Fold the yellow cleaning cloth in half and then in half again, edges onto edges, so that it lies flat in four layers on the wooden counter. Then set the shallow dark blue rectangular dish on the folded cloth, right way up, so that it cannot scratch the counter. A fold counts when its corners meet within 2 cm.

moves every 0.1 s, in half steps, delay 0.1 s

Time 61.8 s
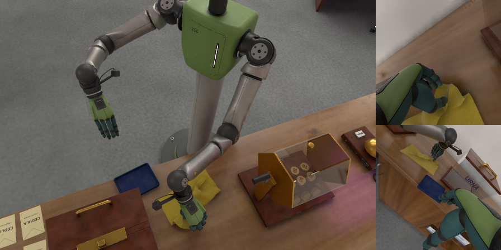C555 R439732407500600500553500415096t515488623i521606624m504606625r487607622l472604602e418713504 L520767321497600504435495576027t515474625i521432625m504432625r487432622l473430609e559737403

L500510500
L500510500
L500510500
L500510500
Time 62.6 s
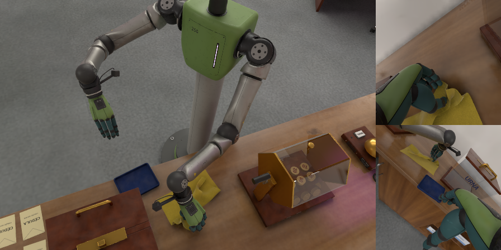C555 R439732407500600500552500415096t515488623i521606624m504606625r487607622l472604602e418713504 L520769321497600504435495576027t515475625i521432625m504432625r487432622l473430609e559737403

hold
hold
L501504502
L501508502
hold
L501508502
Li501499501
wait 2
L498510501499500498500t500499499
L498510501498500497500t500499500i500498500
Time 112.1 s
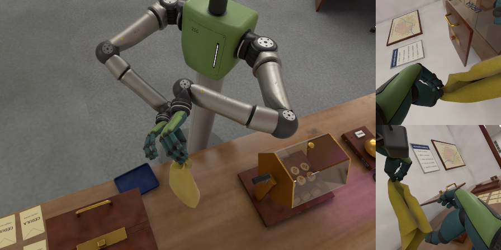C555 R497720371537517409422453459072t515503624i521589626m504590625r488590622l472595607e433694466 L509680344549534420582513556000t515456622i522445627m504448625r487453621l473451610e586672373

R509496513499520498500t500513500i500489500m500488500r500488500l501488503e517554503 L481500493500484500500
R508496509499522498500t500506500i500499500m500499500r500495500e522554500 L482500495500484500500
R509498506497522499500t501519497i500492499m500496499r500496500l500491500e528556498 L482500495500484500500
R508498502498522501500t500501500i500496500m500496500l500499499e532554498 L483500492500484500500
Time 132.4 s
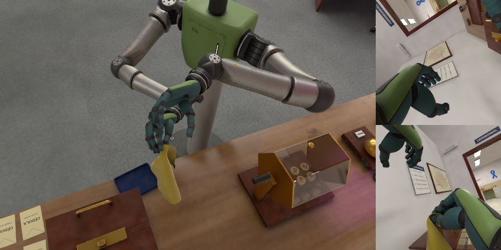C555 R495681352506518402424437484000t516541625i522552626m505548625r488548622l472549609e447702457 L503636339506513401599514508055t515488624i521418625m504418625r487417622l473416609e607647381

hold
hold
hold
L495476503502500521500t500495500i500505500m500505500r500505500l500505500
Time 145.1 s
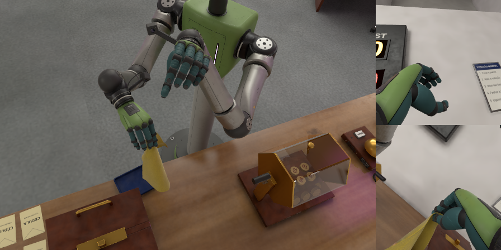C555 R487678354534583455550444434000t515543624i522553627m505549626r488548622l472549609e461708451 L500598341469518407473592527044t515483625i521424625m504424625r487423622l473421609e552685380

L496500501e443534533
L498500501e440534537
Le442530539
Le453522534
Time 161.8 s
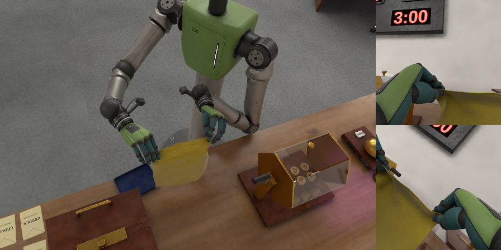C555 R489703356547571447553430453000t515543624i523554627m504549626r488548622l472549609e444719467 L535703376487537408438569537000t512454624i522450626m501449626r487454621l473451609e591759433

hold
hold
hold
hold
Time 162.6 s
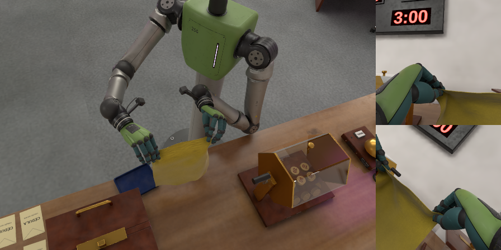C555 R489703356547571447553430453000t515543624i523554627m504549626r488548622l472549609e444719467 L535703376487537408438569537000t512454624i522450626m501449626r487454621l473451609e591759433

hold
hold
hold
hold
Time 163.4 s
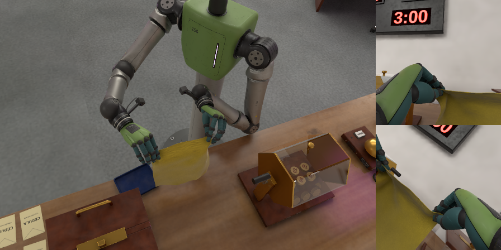C555 R489703356547571447553430453000t515543624i523554627m504549626r488548622l472549609e444719467 L535703376487537408438569537000t512454624i522450626m501449626r487454621l473451609e591759433

hold
hold
hold
hold
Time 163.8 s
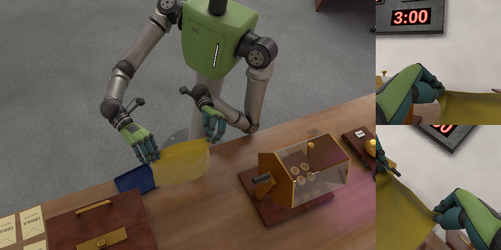C555 R489703356547571447553430453000t515543624i523554627m505549626r488548622l472549609e444719467 L535703376487537408438569537000t512454624i522450626m501449626r487454621l473451609e591759433

hold
hold
hold
hold
hold
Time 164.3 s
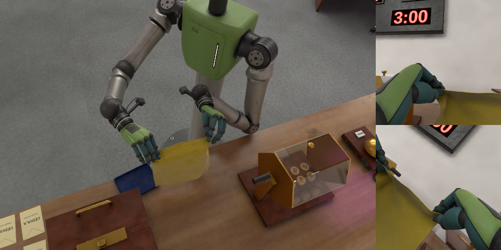C555 R489703356547571447553430453000t515543624i523554627m504549626r488548622l472549609e444719467 L535703376487537408438569537000t512454624i522450626m501449626r487454621l473451609e591759433

R500516500498504501500 L504516502502498499500
R504534499497506499500 L508534502503498498500
R508542497499506498500 L511540498505498497500
R510540493499504498500 L510540493504496495500
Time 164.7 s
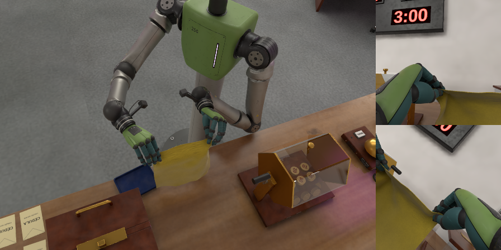C555 R490709356546570445551429452000t515543624i523553627m505549626r488548622l472549609e446723469 L536709376488539409439570538000t512454624i522450626m501449626r487454621l473451609e595760435

R510538486 L511540488504496495500
R510536479 L514536481504496495500
R511532473498502501500 L515534476504496492500e527494494
R510530472 L514530474504496492500e524492489
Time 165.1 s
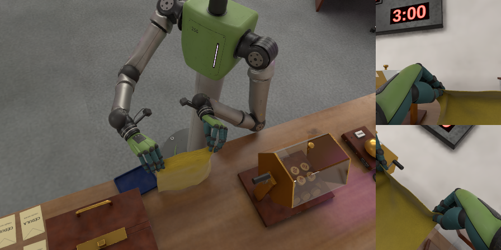C555 R493717352545569444550428452000t515543624i523553627m505549626r488548622l472549609e451726468 L539717372493542410442572538000t512454624i522449626m501449626r487454621l473451609e600759436

R510530472499504498500 L515528471506496491500
R510530472 L515528471506496491500
R511528469499504498500 L515530471506498491500
R511528469499504498500e516492485 L515528471506498491500
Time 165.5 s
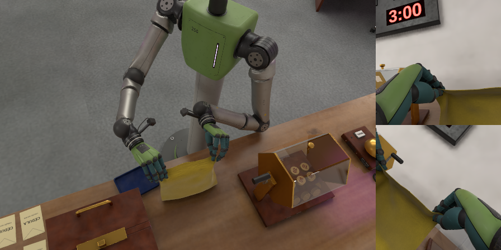C555 R496723346545568442548427451000t515543624i523553627m505549626r488548622l472549609e457727465 L542723366498546411446574539000t512454624i522449626m501449626r487454621l473451609e605758435

R509530470499504498500e509486485 L513530470508496490500
R507528471497504499500e512486482 L512530471508496490500
R509528470497504499500e517488482 L515528471506496491500
R511530469499504498500e520486480 L516530470508498490500
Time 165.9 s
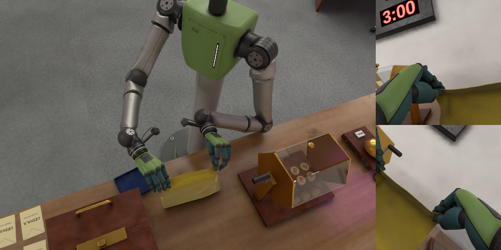C555 R499730340545567441546426451000t515543624i523553627m505549626r488548622l472549609e460724461 L545730359504550414450576542000t512454624i522449626m501449626r487454621l473451609e607757433

R509530470499504498500e522486478 L515530471509498489500
R509530470499504498500e523484477 L515530471511498491500
R509530470498506497500e528482477 L515530471509498492500
R509528470e531482475 L515530471508498490500
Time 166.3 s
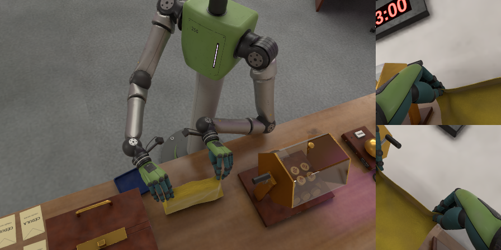C555 R503736333545565439543424451000t515543624i523553627m505549626r488548622l472549609e465721456 L547736353509555417455577546000t512454624i522449626m501449626r487454621l473451609e610755432

R507528471499504498500e535478472 L514530474509498489500
R507526474501504497500e535474472 L514526474509498492500
R502516484 L509516485504500495500
hold
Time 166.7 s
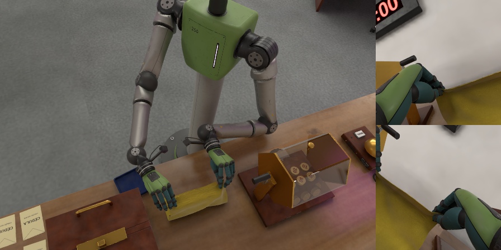C555 R505742329545564438540424450000t515543624i523553627m505548626r488548622l472549609e472717451 L550741348513558420460577550000t512454624i522449626m501449626r487454621l473451609e611754430

R493498497498502501500 L503502501
hold
hold
hold
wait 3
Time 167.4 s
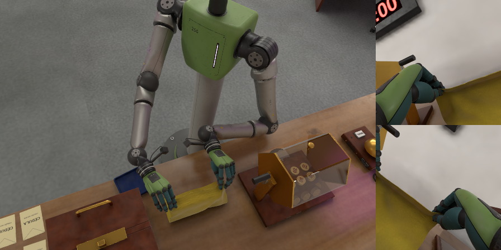C555 R505742328544564437540423450000t515543624i523553627m505548626r488548622l472549609e473717451 L550741348513558420460577550000t512454624i522449626m501449626r487454621l473451609e611754430

R490510507505500504500 L499514506508504497500
R488522515509500506500e471502510 L499526510516508495500
R488526518510498508500e464498511 L498528511517510493500
R487526516512498507500e467494508 L498530511519510492500
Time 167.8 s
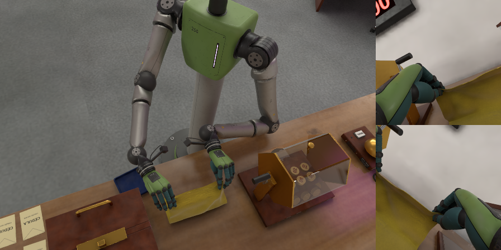C555 R504746331542569441543428446000t515543624i523553627m505549626r488548622l472549609e468718453 L549746350511564424466574558000t512453624i522449626m501449626r487454621l473451609e614754431

R487524516512500507500e468492507 L499530513520510494500
R487524516510500508500e468490507 L499528513518512495500
R487524516510498508500e470486505 L499528513517512493500
R485526517513498508500e472484504 L499530513517512493500
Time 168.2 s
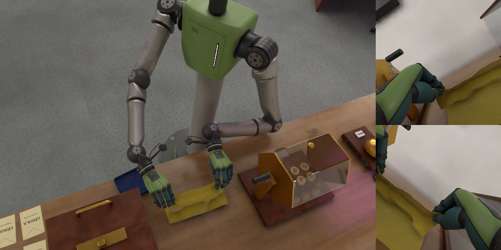C555 R503752335540576448547434441000t515543624i523554627m505549626r488548622l472549609e462716455 L548752353508573433475567570000t512453624i522449626m501449626r487454621l473451609e617753432

R486524519513500508500e474486505 L499528513517512493500
R485524517511500509500 L499528513518512495500
R485524517511498509500 L497528514520514494500
R485524517511498509500 L498528516519514492500
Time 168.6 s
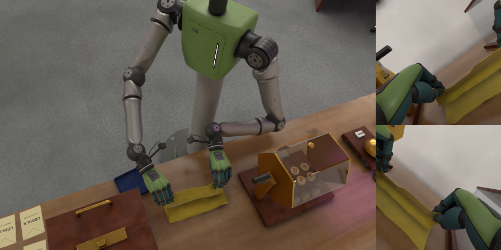C555 R502758340535582455552443436000t515543624i523554627m505549626r488548622l472549609e457714456 L547758356505581442485558580000t512453624i522449626m501449626r487454621l473451609e620752433

R486522519510500508500 L498528516517514493500
R487520516510500508500 L497524514517512496500
R487512509 L501516509512508497500
Le509492492
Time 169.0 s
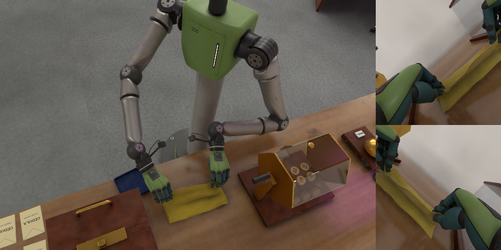C555 R501763344532586461555450433000t515544624i523554627m504549626r488548622l472549609e454713457 L546763359503587450494550586000t512453624i522449626m501449626r487454621l473451609e623750432

R492500498501500502500
Rt506541474
hold
R491494497498502501500 L503500501
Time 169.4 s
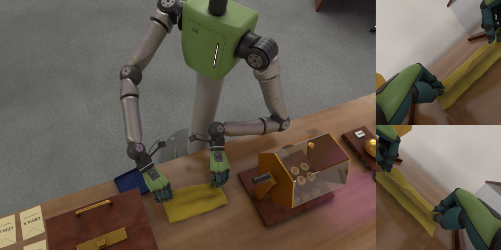C555 R501763344532587462555450433000t515544624i523554627m504549626r488548622l472549609e455713457 L546763359503587451495550587000t512453624i522449626m501449626r487454621l473451609e624750432

R493484490494506499500 L506490494493500500500
R496472483493512497500 L508478487486502500500
R500466481492514496500 L509474485484504501500
R500466481489514495500 L511472483484504501500
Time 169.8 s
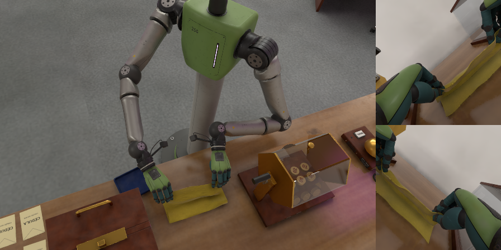C555 R502758341531584456549446432000t515544624i523554627m505549626r488548622l472549609e453712457 L547758356501582443496557582000t512453624i522449626m501449626r487454621l473451609e626748431

R498468479489514495500 L510472482483504499500
R500468478489514495500 L510474482481504500500
R502468477489516495500 L510476479482506502500
R503470476488520493500 L513476477482510502500
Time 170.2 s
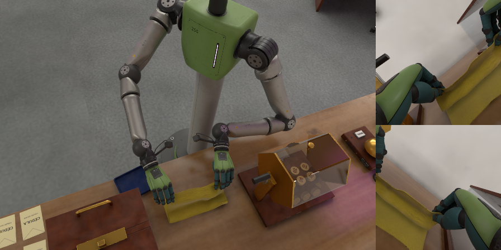C555 R503752337530579447539439431000t515544624i523554627m505548626r488548622l472549609e453712457 L548752352499574433498567574000t512453624i522449626m501449626r487454621l473451609e630745430

R506474472488522493500 L516480473479512502500e537468487
R508480468488522493500 L515486471479512502500
R508484466488520493500 L516490470479512502500
R510490467489518495500 L516496470482510502500
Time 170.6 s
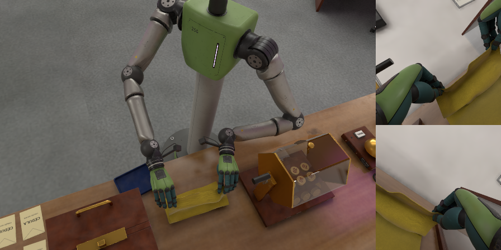C555 R506747330525573436525432432000t516543624i523554627m505548625r488548622l472549609e458713455 L551748345492562422504578562000t512453624i522449626m501449626r487454621l473451609e637739428

R510498467489514495500 L517502467485508503500
R508506468491508497500 L516508470488508503500
R502512482 L512508482
L506504494
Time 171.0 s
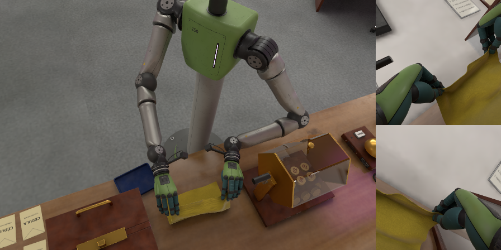C555 R508748324523568431519427434000t516543624i523554627m505548625r488547622l472549609e473722454 L554748339487555418506583555000t512453624i522449626m501449626r487454621l473451609e640737428

R494498499498502501500
R496498501
hold
hold
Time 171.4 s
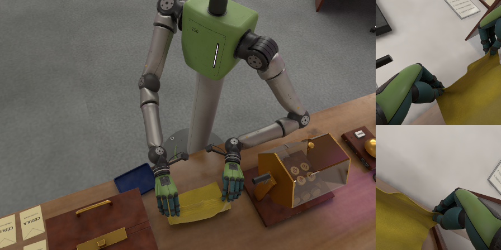C555 R508748324523568430519427434000t516543624i523554627m505548625r488547622l472549609e474723454 L554748339487555418506584555000t512453624i522449626m501449626r487454621l473451609e640737428

hold
hold
hold
hold
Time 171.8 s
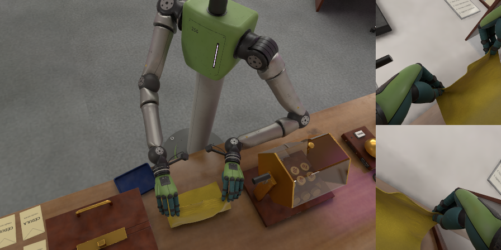C555 R508748324523568430518427434000t516543624i523554627m505548625r488547622l472549609e474723454 L554748339487555418506584555000t512453624i522449626m501449626r487454621l473451609e640737428

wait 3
R492504510504494502500 L495508511507496500500
R488510522511488505500 L490514521516492499500
R484514527512486507500 L486516526518492498500
R486516526512486507500e451470501 L488516525518492498500e483514499
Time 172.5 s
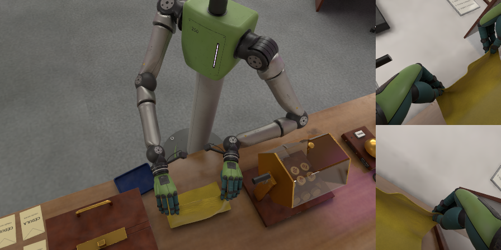C555 R507749327525572435524430432000t516543624i523554627m505548625r488547622l472549609e465719455 L552750342490561421504579561000t512453624i522449626m501449626r487454621l473451609e638739429

R487518528513486506500e459472503 L489518527521492498500e483514499
R484520527512486507500e466480506 L487518528521492498500e481516500
R486520526511486505500e474488505 L489520527521492498500
R487518523511484505500 L489522524521492498500
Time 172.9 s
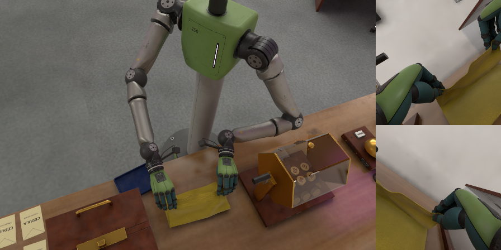C555 R505754334528578444534437430000t515543624i523554627m505548625r488547622l472549609e458715456 L550754348495571430501570571000t512453624i522449626m501449626r487454621l473451609e633743429

R485520524510484508500 L489520524521492498500
R485522524510486508500 L489520524519494497500
R487522523511488505500 L491522523518494498500
R485524524509488506500 L491524523514492500500
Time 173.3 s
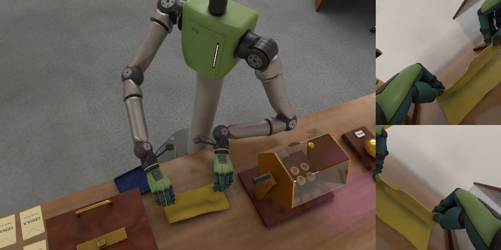C555 R503759339530583453544444430000t515544624i523554627m505548626r488547622l472549609e455715457 L547759354499581441499559581000t512453623i522449626m501449626r487454621l473451609e628747430

R484524523509488506500 L491524523513492498500
R487522520508490504500 L492522520513492498500
R492514513505494504500 L496514512
hold
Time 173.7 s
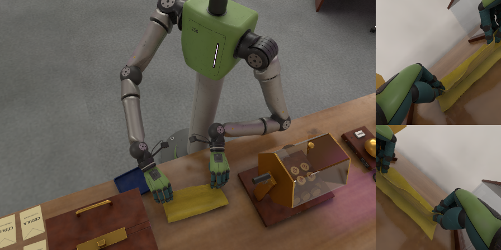C555 R501764344530586460552449431000t515544624i523554627m505548626r488547622l472549609e454715458 L545764359502586450494550586000t512452623i522449626m501449626r487454621l473451609e623750432

hold
hold
R497486492496504498500 L504488492493502500500
R501474483492508496500 L509474485486504500500
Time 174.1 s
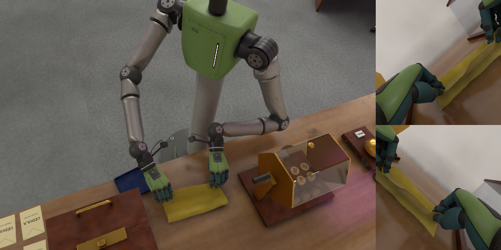C555 R501763344530586459551449431000t515544624i523554627m505548626r488547622l472549609e454715458 L545763358502585448495552585000t512452623i522449626m501449626r487454621l473451609e624750432

R502468482491512494500 L512470482483506499500
R502470482491512494500 L511470481484506501500e526480488
R504470481489512495500 L511470481482504502500e524480486
R505472478488512493500 L512472478481506500500
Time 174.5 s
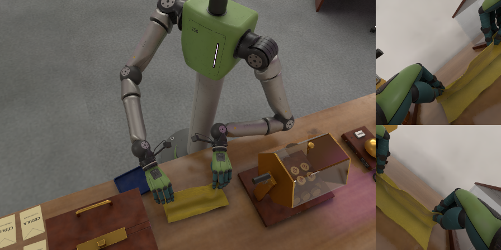C555 R503757339530581450543442431000t515544624i523554627m505548626r488547622l472549609e454715458 L547756354500578438498562578000t512453623i522449626m501449626r487454621l473451609e629746430

R505472478490514492500 L512474478481508500500
R506474477490518492500 L514474474479510502500
R510474475490522492500 L514480474479512502500
R510478472488522493500 L515482471479512502500
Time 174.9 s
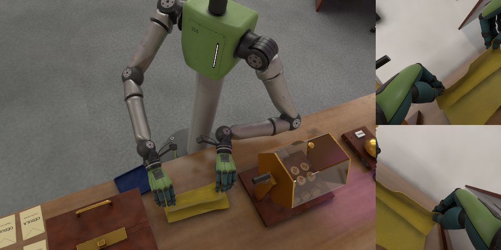C555 R505751334528575441530434431000t515544624i523554627m505548625r488547622l472549609e457715457 L550751348494568427502573568000t512453624i522449626m501449626r487454621l473451609e635741429

R511484469489518495500 L515486468481512503500
R513492470492514496500 L517492467482510502500
R513498470491510497500 L517500467484508501500
R511506473492506498500 L516506470487506502500
